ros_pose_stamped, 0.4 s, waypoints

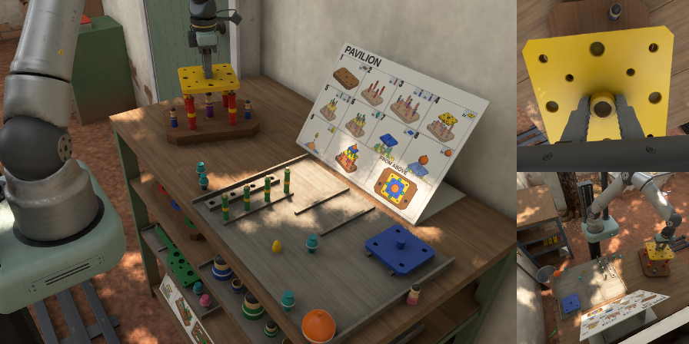R 533 299 1035, 0 0 -100, -36 -93 0, 30. Base. Camera -2 -743 1533, 46 67 -59, 83 -56 0
pose: {position: {x: 0.5331, y: 0.2991, z: 1.0351}, orientation: {x: 0.983, y: -0.185, z: -0.001, w: 0.001}}
gripper: {position: 0.0297}
base: {forward: 0.0000, left: 0.0000, turn_left: 0.000}

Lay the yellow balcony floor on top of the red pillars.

pose: {position: {x: 0.5317, y: 0.2992, z: 1.0301}, orientation: {x: 0.982, y: -0.189, z: 0.000, w: 0.001}}
gripper: {position: 0.0197}
base: {forward: 0.0000, left: -0.0002, turn_left: 0.000}
